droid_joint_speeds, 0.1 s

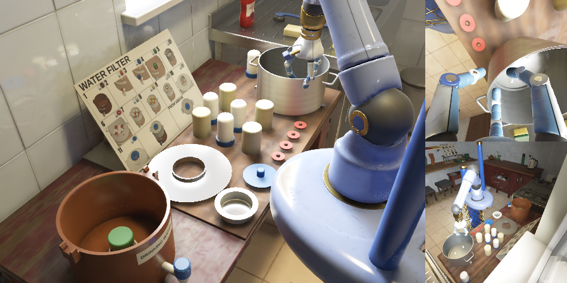R joints 22 41 -30 97 29 45 -25, 428 -349 157, 5 -5 -100, 76 -64 7, 44, tips 0 -30 146, 25 15 147, -26 15 146. Torso joints 585. Base. Camera -144 671 805, 54 -57 -62, -73 -68 -1

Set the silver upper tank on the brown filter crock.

[0.04, 0.07, 0.05, 0.02, 0.04, -0.09, -0.04, 0.69, 0.000, 0.000, 0.000, 0.000, 0.000, 0.000, 0.000, 0.000, 0.000, 0.000, 0.000, 0.000, 0.00]
